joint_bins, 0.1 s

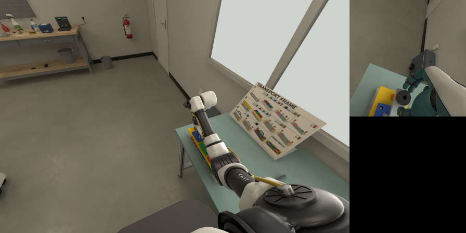R joints 28 18 82 11 -86 11, 537 -372 952, -21 4 -98, 95 -25 -21, 37, tips 15 21 125, 24 72 125, 6 73 126, -10 40 66, -22 38 59. Torso joints 453. Base. Head -22 45. Camera 67 -35 1558, 65 -26 -71, -37 -93 0

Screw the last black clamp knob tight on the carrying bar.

133 132 122 149 125 86 99 128 128 128 128 128 128 128 128 128 128 128 128 128 128 128 128 128 128 128 128 128
